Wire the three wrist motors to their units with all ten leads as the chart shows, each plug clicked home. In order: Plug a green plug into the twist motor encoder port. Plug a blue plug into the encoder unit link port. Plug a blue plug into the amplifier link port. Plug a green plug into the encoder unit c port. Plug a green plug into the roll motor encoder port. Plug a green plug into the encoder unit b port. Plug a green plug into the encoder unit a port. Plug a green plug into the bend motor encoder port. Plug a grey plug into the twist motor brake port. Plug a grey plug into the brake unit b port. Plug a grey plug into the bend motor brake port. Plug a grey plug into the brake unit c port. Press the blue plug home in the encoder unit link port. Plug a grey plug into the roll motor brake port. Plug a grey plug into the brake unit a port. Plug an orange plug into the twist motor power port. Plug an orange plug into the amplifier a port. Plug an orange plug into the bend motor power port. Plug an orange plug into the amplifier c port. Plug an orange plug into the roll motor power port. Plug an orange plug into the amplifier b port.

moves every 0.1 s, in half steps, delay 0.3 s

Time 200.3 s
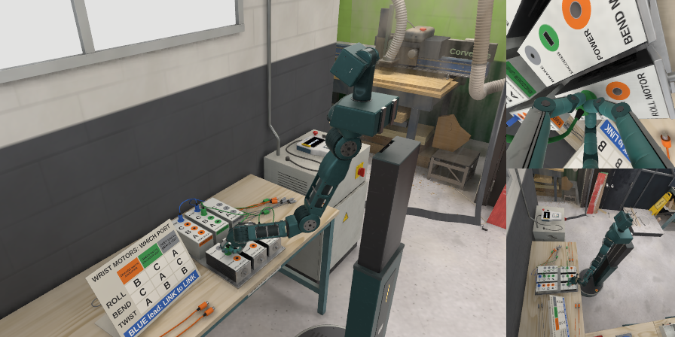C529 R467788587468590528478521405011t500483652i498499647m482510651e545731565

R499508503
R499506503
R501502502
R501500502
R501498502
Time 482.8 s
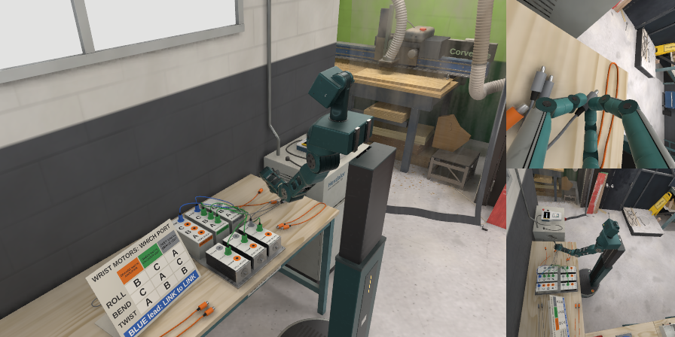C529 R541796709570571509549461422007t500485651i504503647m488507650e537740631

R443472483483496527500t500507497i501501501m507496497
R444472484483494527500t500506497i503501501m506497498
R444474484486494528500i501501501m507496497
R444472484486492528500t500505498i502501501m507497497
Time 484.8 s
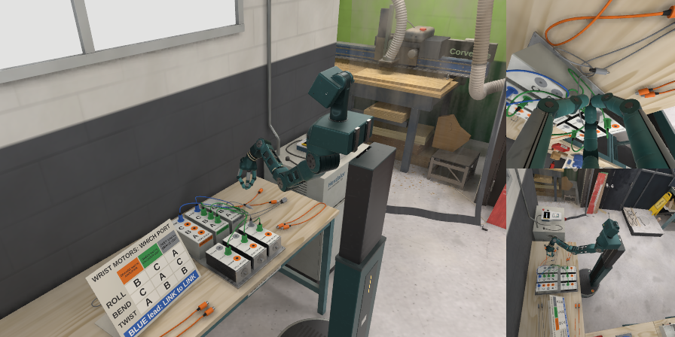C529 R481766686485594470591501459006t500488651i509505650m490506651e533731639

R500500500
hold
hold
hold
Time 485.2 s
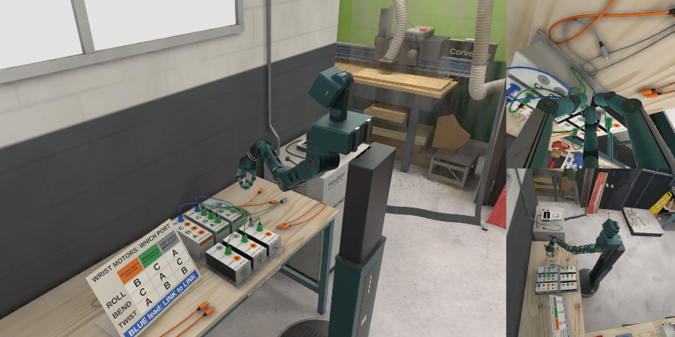C529 R481766686486594470591501459013t500485652i513508653m487507652e533731639

hold
R501514502504502498500t500497500i502501500m497502500
R500530506507502497500t500491500i507504500m492504500
R501550508510502494500t500488500i510506500m489506500
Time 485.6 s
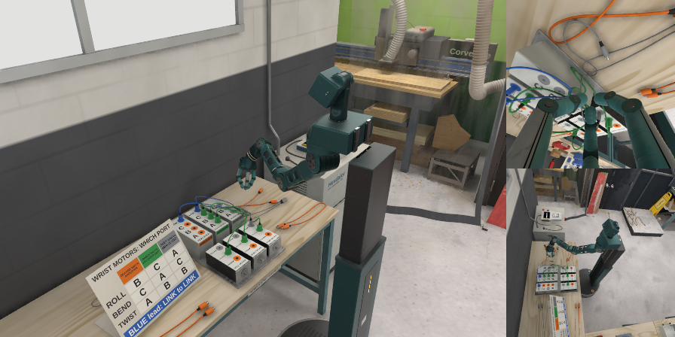C529 R481766686486594470591501459013t500485652i513508653m487507652e533731639

R502564510514502492500
R505572511516502491500t500495500
R505572511516502491500
R505572511518502490500
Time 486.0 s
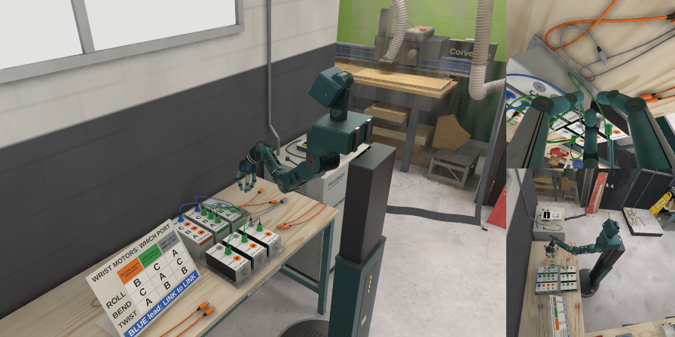C529 R481772688488596474591500458027t500477653i519511653m481511652e533733637

R505574511518502490500
R503572507518500492500
R498566501518500492500
R495550498515500494500
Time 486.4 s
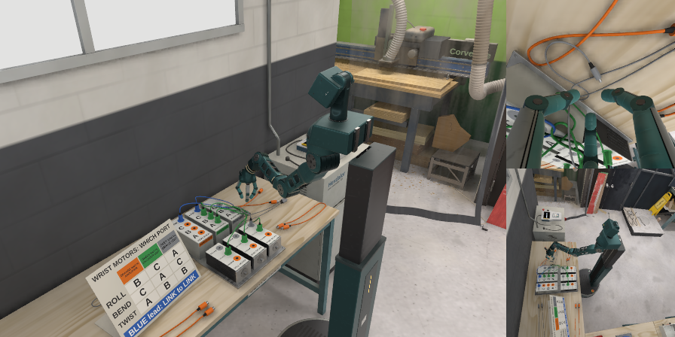C529 R482787690494599486590499457038t500472653i524514653m476514653e533736633

R497532497511500495500
R499514498
hold
R500500500
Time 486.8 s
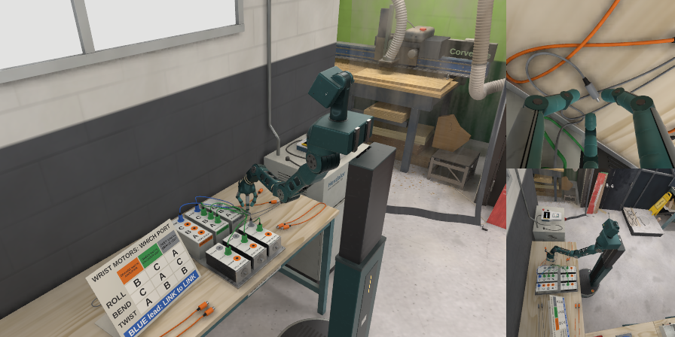C529 R482801691500600497590499456039t500472653i524514653m476514653e533739629

hold
hold
R500504500
R499510498
R499512498500498500500
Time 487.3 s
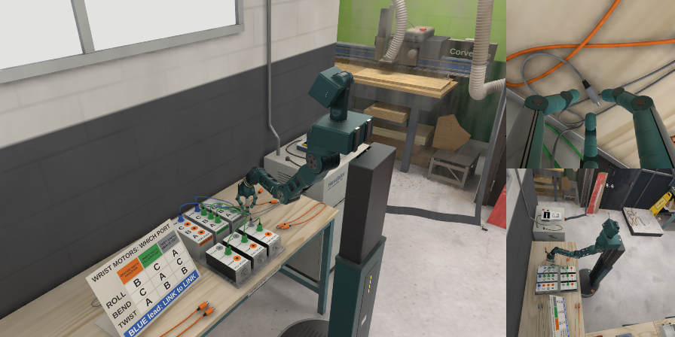C529 R482803691500600500590500456039t500472653i524514653m476514653e533740627

R499512498
R499510498501498502500
R499512498
R499512498500498500500
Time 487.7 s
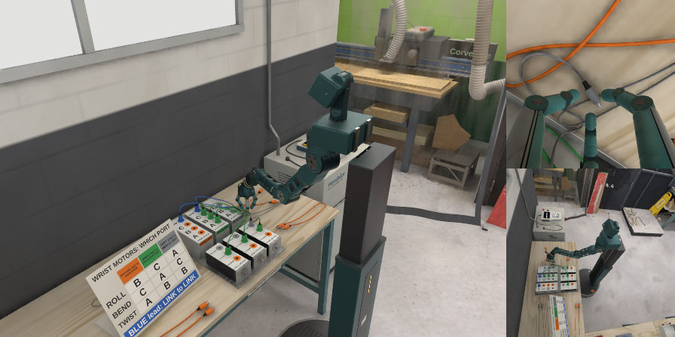C529 R482805691501600500590500457039t500472653i524514653m476514653e533740627

R500510500
R500508500
R500508500
R498508501
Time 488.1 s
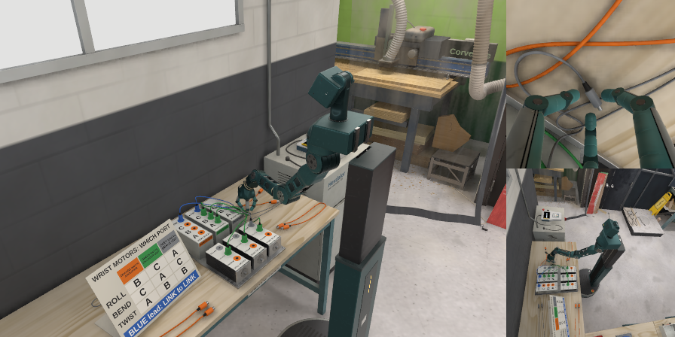C529 R482807691500600500591500458039t500472653i524514653m476514653e533740627

R500508500
R499508498
hold
R500502500
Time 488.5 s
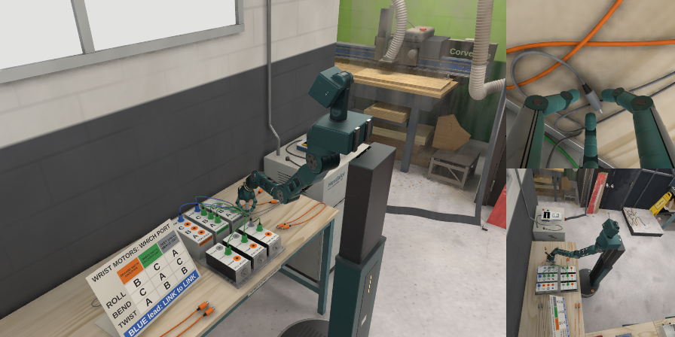C529 R482809691500600500591500458039t500472653i524514653m476514653e532740628

hold
hold
Rt500502500i498499500m502499500
Rt500502499i497498499m503498499
Rt500506498i492496497m507496497
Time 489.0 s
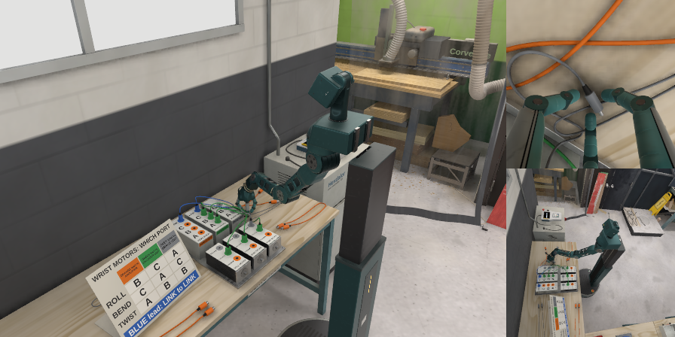C529 R482810691500600500591500458039t500472653i524514653m476514653e532740628

Rt500501500i499500500m501500500
Rt500502500i497498499m503498499
Rt500498501i502501501m498501501
Rt500501500i499499500m501499500
Rt500500501i501501501m499501501
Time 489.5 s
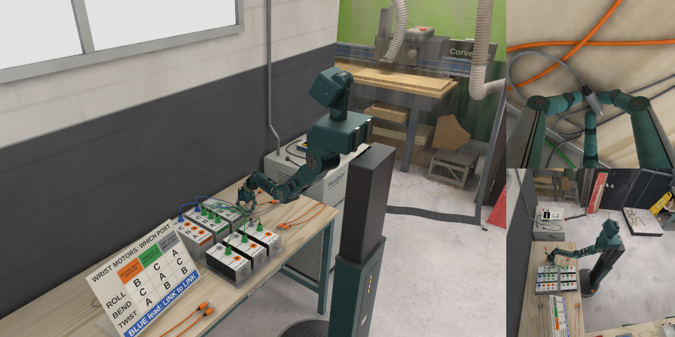C529 R482810691500600500591500458030t500476652i519511652m480512651e532740628

hold
Rt500503499i496497499m504498499
Rt500503500i499499500m502499500
Rt500503499i497498499m503498499
Rt500504499i495497498m504498499
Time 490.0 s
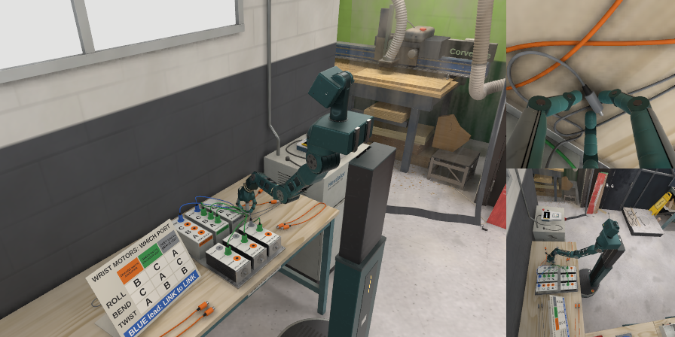C529 R482810691500600500591500458030t500476653i520511652m480512652e532740628

Rt500505498i494496497m506497497
hold
Rt500504498i493496497m506497497
Rt500503499
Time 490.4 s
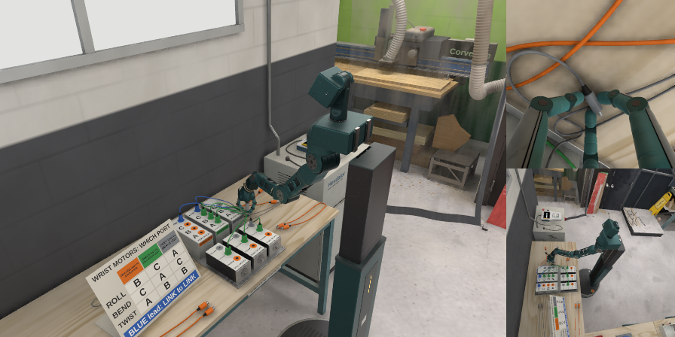C529 R482810691500600500591500458023t500480652i517510652m482510651e532740628

Rm505497498
hold
Ri493496497
hold
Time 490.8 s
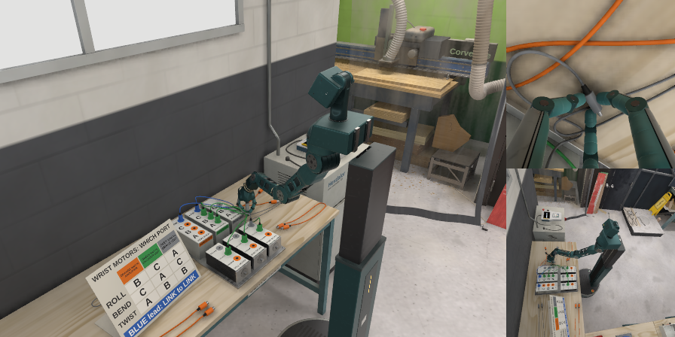C529 R482810691500600500591500458020t500483650i516509651m484509651e532740628

Rm506498498
Rt500501500m506498498
Ri492496497m506498498
Ri492496497m506498498
Rt500502499i492497497m506498498
R500494500i492497497m506498498
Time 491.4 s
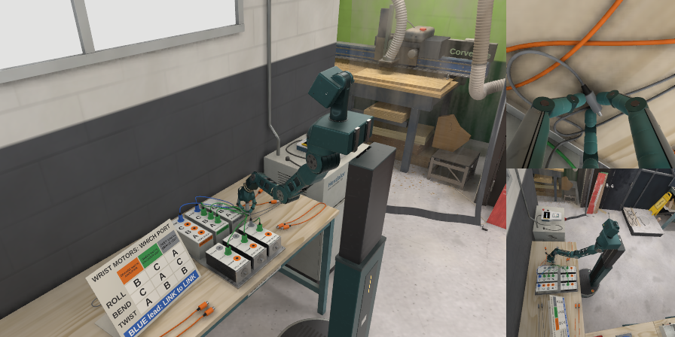C529 R482810691500600500591500458020t500483651i516509651m484509651e532740628

R500488500i492497496m506498497
R500486500i492497496m506498497
R502486499500498500500i492497496m506499497
R507484497500494500500i492497497m506499498
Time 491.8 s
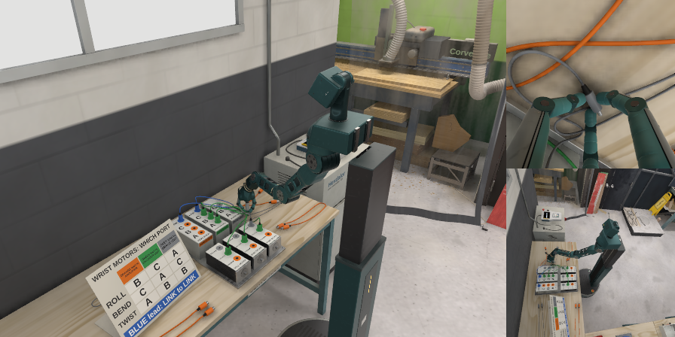C529 R482809691500600500591500458019t500483651i516509652m484509651e532740628

R512484493500488500500i492497497m506499498
R514486492500484500500i492497497m506499498
R514486492500482500500i492497497m506499498
R518490490499480498500i492497496m506499497
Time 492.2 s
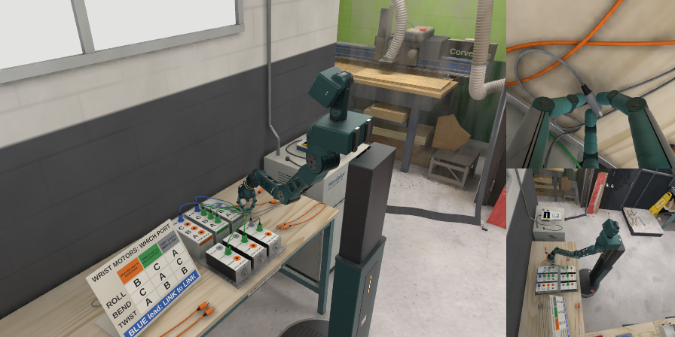C529 R483806690500600500592500461019t500483651i516509651m484509651e533741627

R524496490501476497500i492497496m506499498
R527500491501472497500t500501500i491497496m506499498
R528500490502470499500i491497496m506499498
R528500490502472499500i491497497m507499498
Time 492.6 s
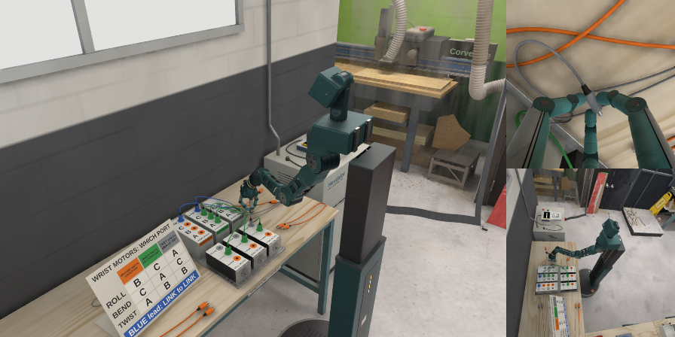C529 R486804688501600501597500474019t500483651i516509651m484509651e535742626

R528500488501472497500i491497496m507499497
R527500491501472497500i491497496m507500497
R527500491502472499500i491497496m506500498
R527502491502472499500i492497496m506500498
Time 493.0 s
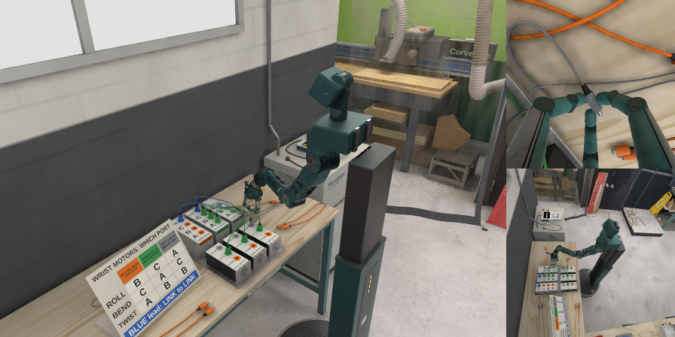C529 R492804686501600503600499495019t500483651i516509651m484509651e539744625

R528502490501472497500i492497496m506500498
R531500496503472497500i491497496m507500498
R531500502504470498500i491497496m507500498
R533500506504470500500i491497496m507500498
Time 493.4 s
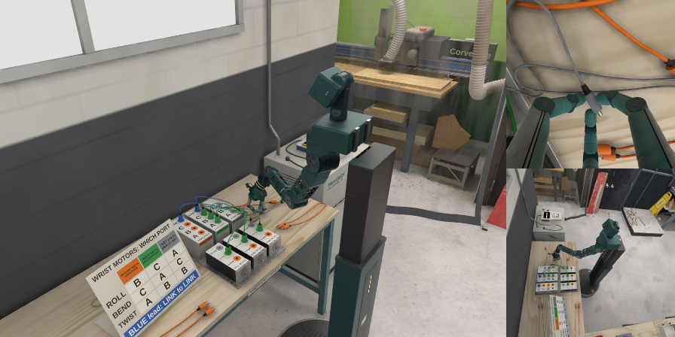C529 R498804684501600505599498516019t500483651i516509651m484509651e542745624

R533500506504470500500i491497496m507500497
R533500506504470498500i491497496m507500497
R533500506504470498500i492497496m507500497
R533500506504470498500i492497496m506500498
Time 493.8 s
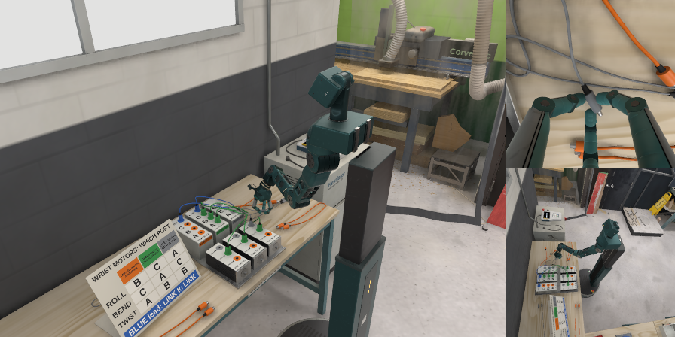C529 R505804685500600508593497537019t500483651i516509651m484509651e544745625

R533502506504470498500i492497496m506500498
R535502505504470498500i491497496m506500498
R536502504504470500500i491497496m507500498
R534502508504474500500i491497496m507500498
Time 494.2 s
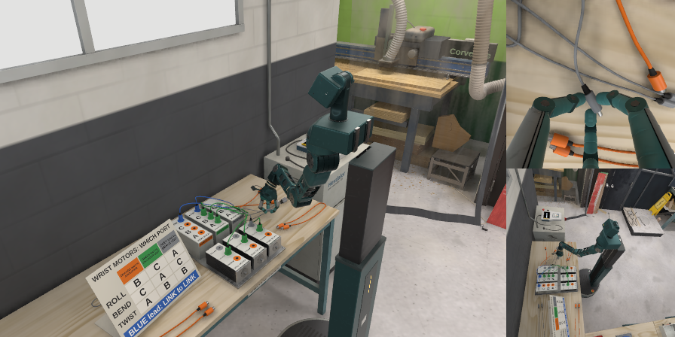C529 R512804686499599511582495557019t500483651i516509651m484509651e547745626

R531504511502480499500i491497497m507500498
R528504516502482499500i491497497m507500498
R527504519502484499500i491497496m507500497
R525504518503484501500i491497496m507501498
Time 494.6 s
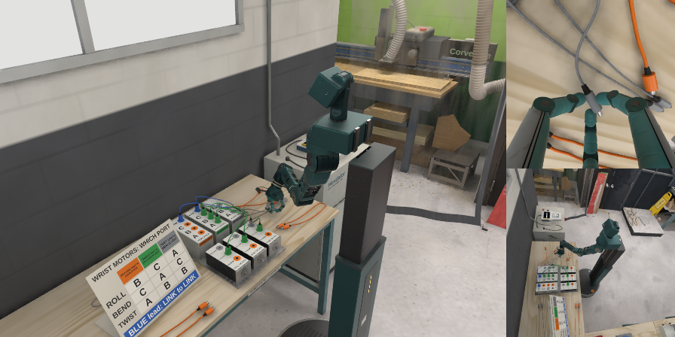C529 R519805688496599514569493572019t500483651i516509651m484509651e549745628

R525502518503482501500i491497496m507501498
R527502517503482501500i492498497m507501498
R528504516502484499500t500501499i491498496m507500497
R528504516502484499500i491498496m507500497
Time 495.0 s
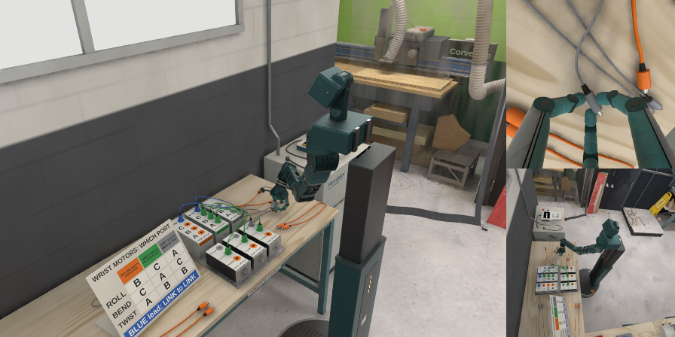C529 R524806692493599515560492580019t500483651i516509651m484509651e551742632

R528502514500482500500i491497496m507500498
R527502517501482502500i491498496m506501498
R527502517503484501500i491498496m506501498
R520500511503490501500i491498496m507500498
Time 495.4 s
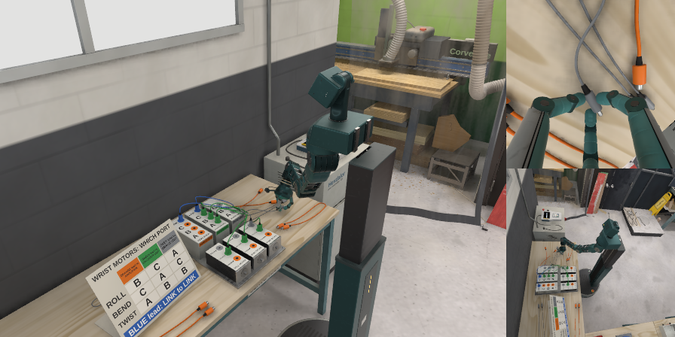C529 R530806695491598515549491587019t500483651i516509651m484509651e553739636

Ri491498496m507500498
R500500500i491498496m507500498
Ri491498496m507500498
R500500500i491498496m507500497
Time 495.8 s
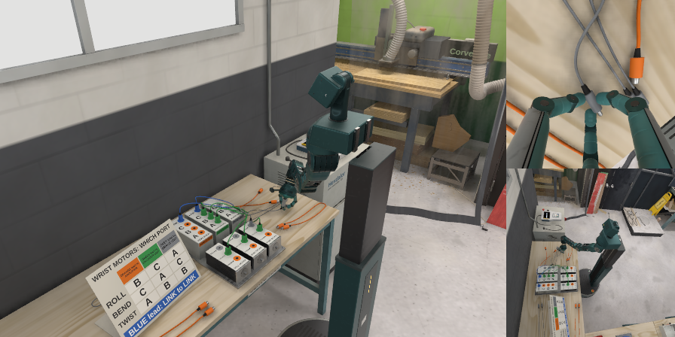C529 R535807698488598516541490591019t500483651i516509651m484509651e555736641

R507502506i491498496m507500497
R516502513503500501500i491498496m507500497
R521504515505502502500i491498496m506501498
R525504513i491498496m506501498
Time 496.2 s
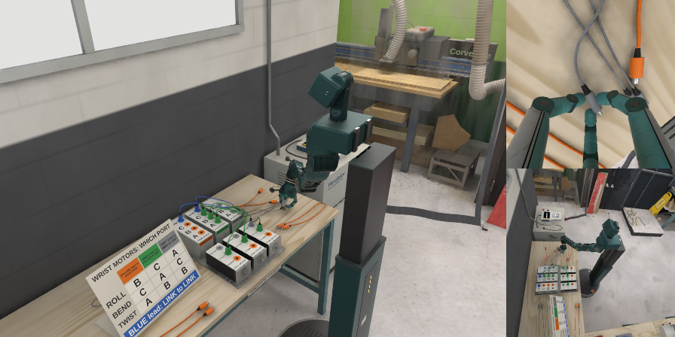C529 R535807698489598516541490591019t500483651i516509651m484509651e555735641

R523504514503502503500i491498496m506500498
R524504516i491498496m506500498
R523504514503502503500i491498496m506500498
R521502515505502502500i491498496m506500498
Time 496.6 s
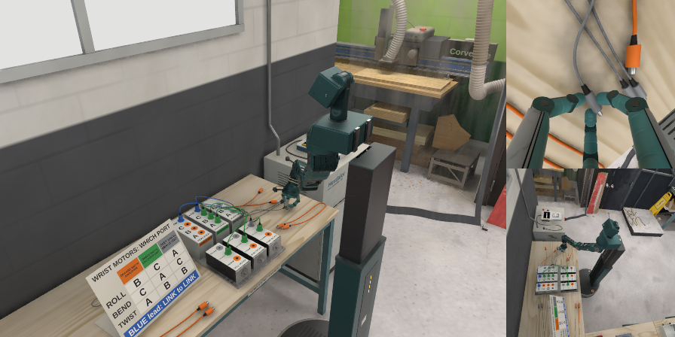C529 R539807701488598518542489590019t500483651i516509651m484509651e557734642

R521502515i491498496m506500498
R521504513503502501500t501500500i491498496m506500498
R514502507i491498496m506500498
Ri491498496m506500498
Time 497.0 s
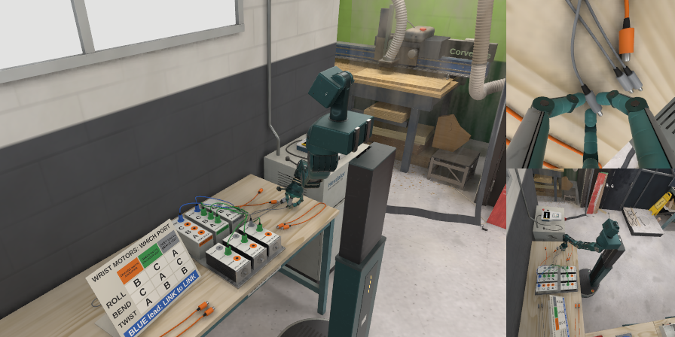C529 R544808705486597521543487589019t500483651i516509651m484509651e560732645

Ri491498496m506500498
R500500500i491498497m506500498
Ri491498497m506500498
Ri491498496m506500498
R500500500501500502500i490497496m506500498
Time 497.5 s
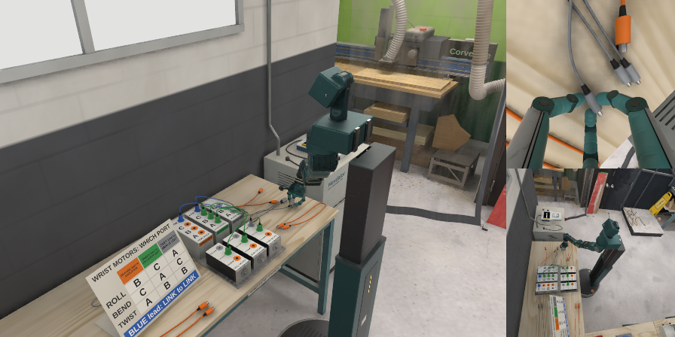C529 R547809706485596522544486589020t500482651i516509651m484509651e562730647

Ri490498496m506500498
R500504500i491498496m506500498
R498504501i491498496m506500498
R498504501i491498496m506500498
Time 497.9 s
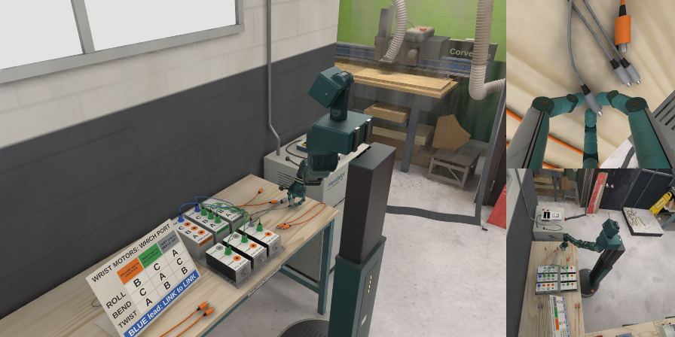C529 R547809706485596522544486589020t500482651i516509651m484509651e562730647

R499504498i491498496m506500498
R499504498i491498496m506500498
R499504498i491498496m506500498
R500502500i491498496m506500498
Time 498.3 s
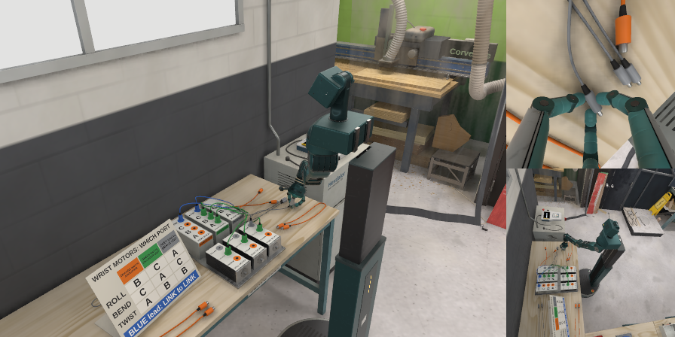C529 R546810706485596522544487589020t500482651i516509651m484509651e562729647

R500504500i491498496m506500498
R500506500i491498496m506500498
R500500500i491498496m506500498
Ri491498497m506500498
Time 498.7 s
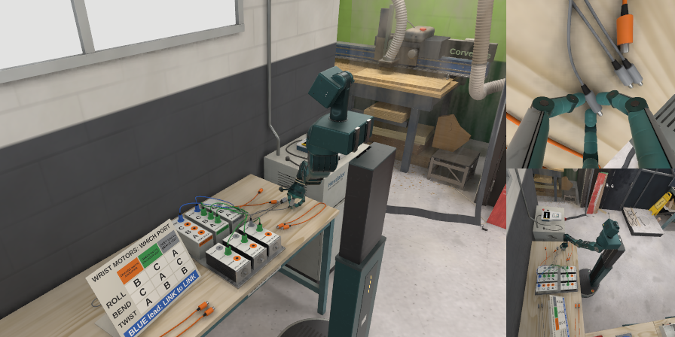C529 R546810706485596522544486589019t500482651i516509651m484509651e562729647

Ri491498496m506500498
Ri491498496m506500498
R500500500i490498496m506500498
Ri491498496m506500498
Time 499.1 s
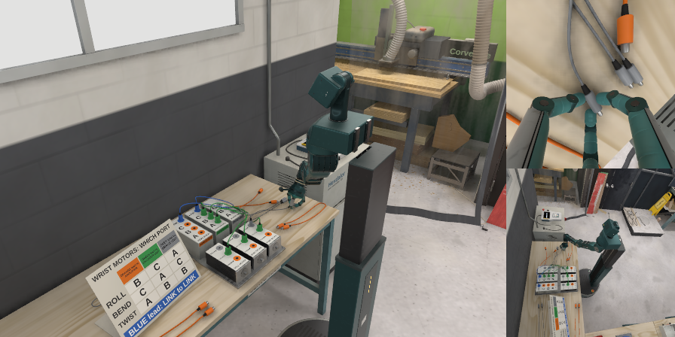C529 R546810706485596522544487589019t500482651i516509651m484509651e562729647

Ri494499498m504500499
Ri499500500m501500500
R500498500t500499500i501500500m499500500
R500496500t500498500i501501500m499501500
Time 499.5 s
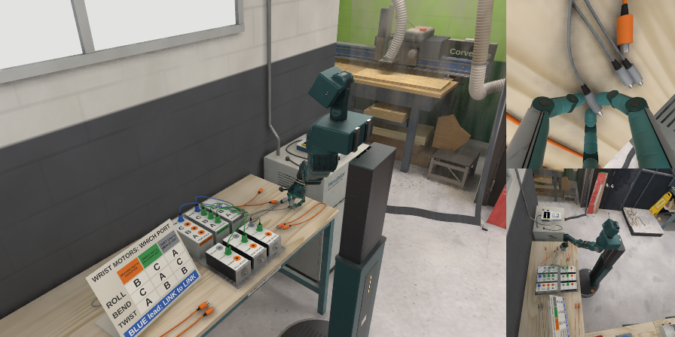C529 R546810706485596522544487589019t500482651i516509651m484509651e562729648

R500496500t500499500i499499499m500500499
R500496500t500499500i500500499m499500500
R500490500t500496500i503502500m496502500
R500478500
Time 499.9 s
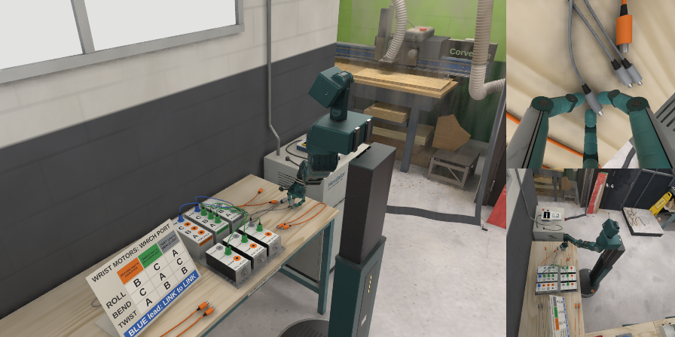C529 R546810706485596522544487589023t500481651i518510652m483510651e562729647

R500470500
R500466500t500497501i502501501m498501501
R499470498t500497501i502501501m498501501
R499482498t500497501i502501501m498501501
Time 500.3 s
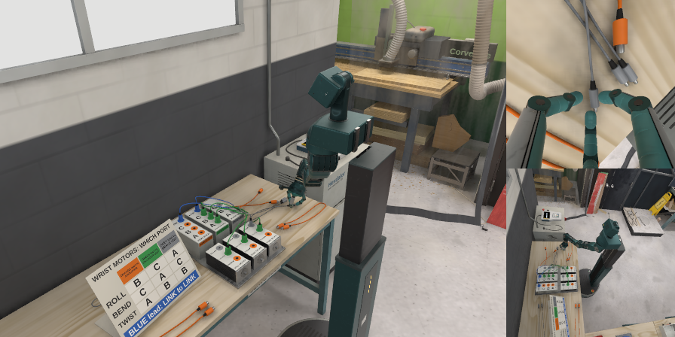C529 R546806706485596522544486589029t500477651i520512651m480512651e562730646

hold
Ri501501500
hold
R501500502t500503500i497498500m503498500
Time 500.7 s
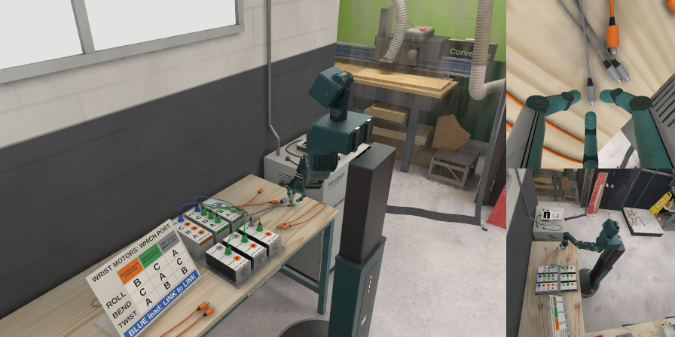C529 R546801706485596522544486589035t500474652i522513652m478513652e562733644

R499500503503506497500t500504500i496498500m504498500
R496500506502512490500t500504500
R493500509505518485500i497498499m503498499
R493500514506522482500t500499500i499500500m500500501
R493502509508526482500t500501499i498499499m502499499
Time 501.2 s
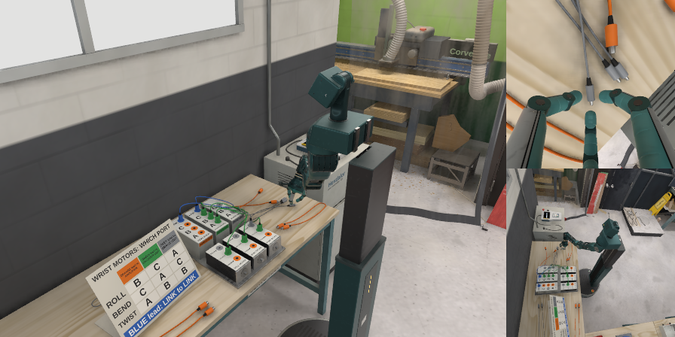C529 R546802706487596524546485587029t500477652i520511652m480511652e562733644

R493500509509526481500t500505499i494497498m506497498
R492500508510526483500t500506498i492495497m508495496
R493498509509526485500t500498501i502501501m498501501
R494498507509526485500t500497501
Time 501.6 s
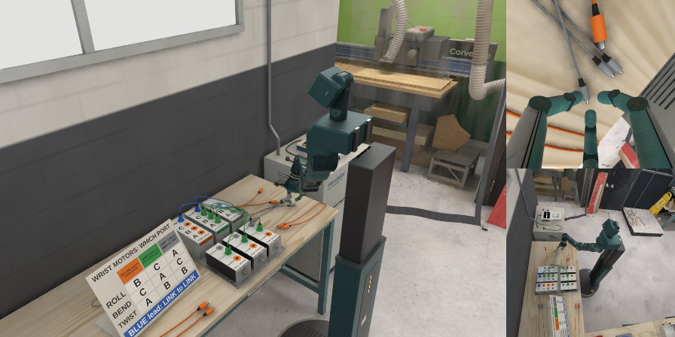C529 R545802709504596529558475578025t500478652i518510652m482510652e558735641

R492498506512526486500t500497502
R493498505512526486500
R493498505512526488500
R494498502512526488500
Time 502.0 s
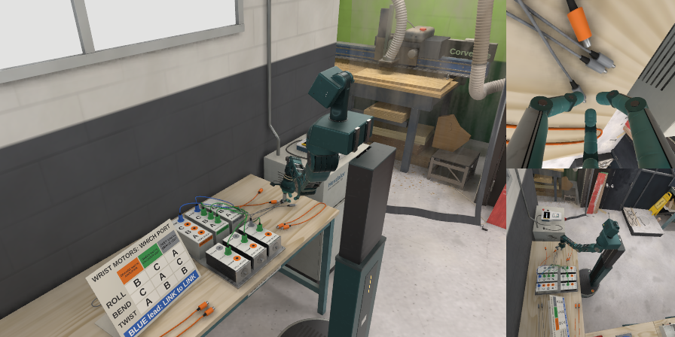C529 R544801711521592533567462564024t500479652i517510652m483510652e554737638

R494498502515528489500
R494496502515528489500
R496498500513526490500
R496498500514526492500
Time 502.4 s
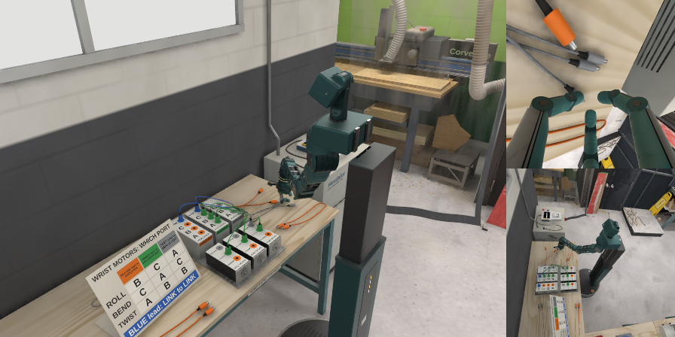C529 R544801712535587535574451546026t500479653i518511652m482511652e550740635

R496498500517528493500
R496500500517526493500
R496500500515526494500
R497502497516526496500
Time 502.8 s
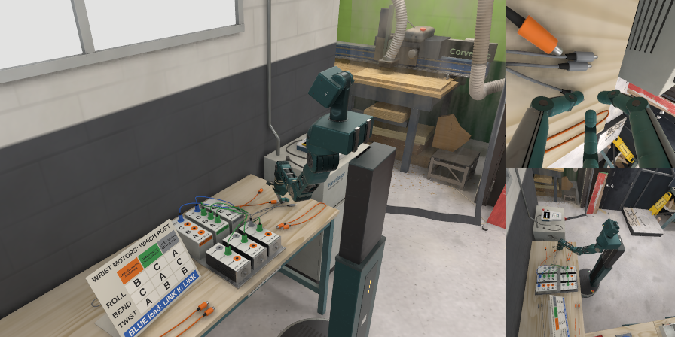C529 R543800712548580536578442524026t500479653i518511652m482511652e547741633

R497502499516528498500
R498502496516528498500
R497500497518526497500
R498502496517526499500
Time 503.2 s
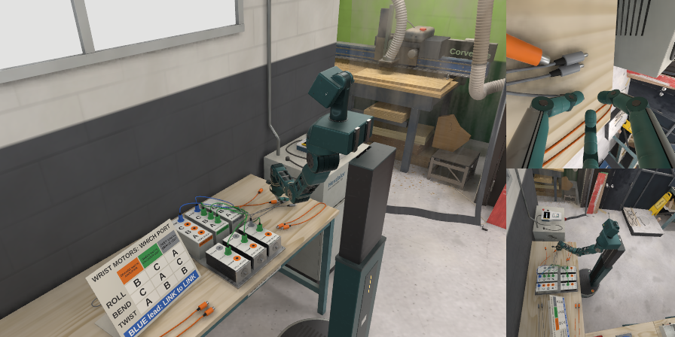C529 R543800712558574534578438502026t500479653i518511652m482511652e545742630

R498502496517526499500
R501502497517526499500
R500502496518526501500
R501502497519526503500
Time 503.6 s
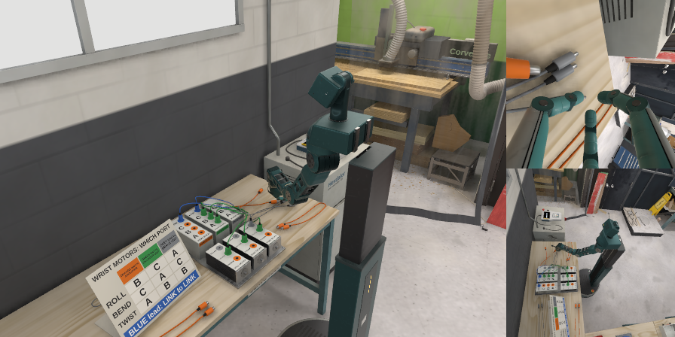C529 R542800711565570530576439478026t500479653i518511652m482511652e543743629

R501504497519526503500
R501506497517526504500
R500506496517526504500
R501506497517526504500
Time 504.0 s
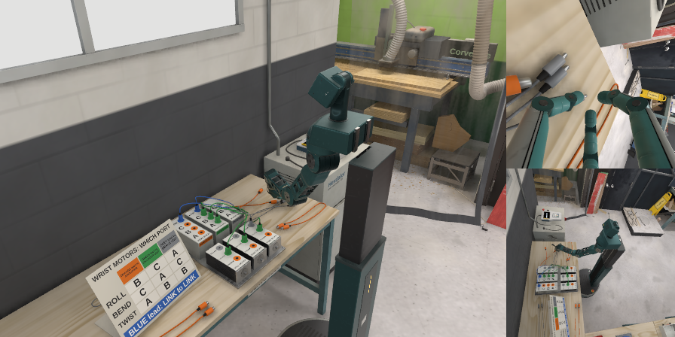C529 R543801710570567526570444456026t500479653i518511652m482511652e541743628

R501508497518526506500
R503510497518526506500
R502512495518522506500
R500510496513516505500
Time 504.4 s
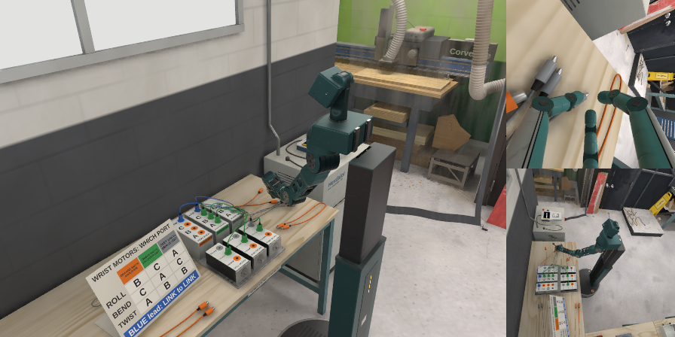C529 R543802710572566520561453437026t500479653i518511652m482511652e540742628

R501506497508510503500
R500502500
hold
hold
